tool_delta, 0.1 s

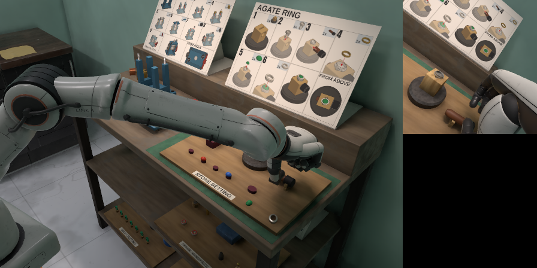R 228 585 697, 15 97 17, 70 -23 68, 14, tips 24 42 154, 24 92 156, 9 62 105, -14 57 94, -31 55 85. Camera 641, 0 55 83, 100 0 0

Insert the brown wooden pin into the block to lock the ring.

R503497516500500500500t500500500i500499500m500500500r500500500l500500500
